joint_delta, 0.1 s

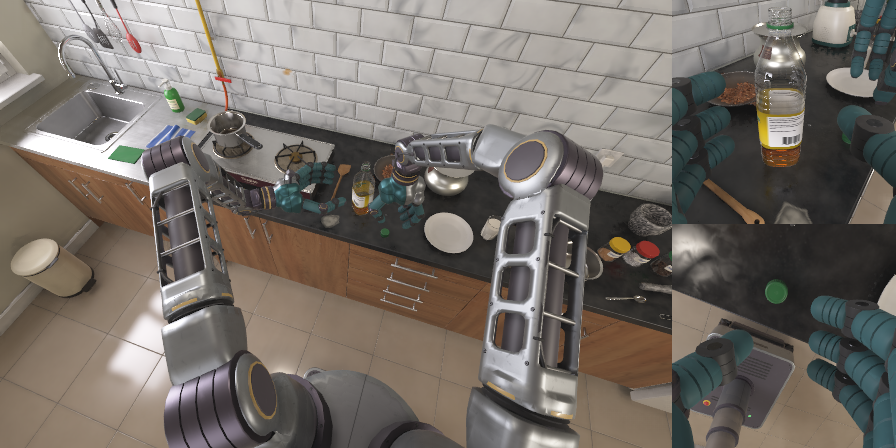R joints -9 65 10 78 140 -47 -72, 783 41 155, 4 1 -100, 41 -91 1, 57, tips 0 -47 231, 37 38 234, 0 38 234, -37 38 234. L joints 36 66 -4 80 81 71 -68, 816 292 192, 60 -79 -15, -80 -60 0, 111, tips 0 71 232, 37 -69 235, 0 -69 235, -37 -69 235. Torso joints 355. Camera 49 26 1136, 53 18 -83, 32 -95 0

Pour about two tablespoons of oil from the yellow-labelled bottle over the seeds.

R499551494452500501499499t500503501i500501500m500501500r500501500 L500528503483513486486501t500501500i500500500m500500500r500500500
